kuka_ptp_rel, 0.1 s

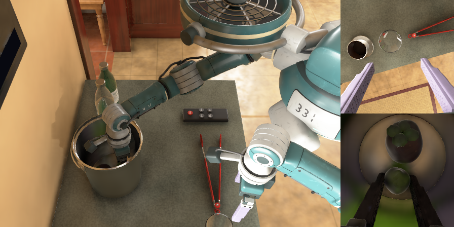R joints 49 36 -30 46 -133 85 17, 415 -371 32, 6 2 -100, -41 -91 -4, 40. L joints 90 5 -72 77 -91 102 17, 350 -18 248, -2 -10 -99, -82 -57 7, 80. Torso joints 681. Camera 703 122 946, -46 -46 -76, -71 71 0

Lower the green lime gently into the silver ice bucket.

R: PTP_REL {A1 0.35, A2 -0.05, A3 0.11, A4 -0.85, A5 0.31, A6 0.09, A7 -0.64}
R: GRIP(34.9)
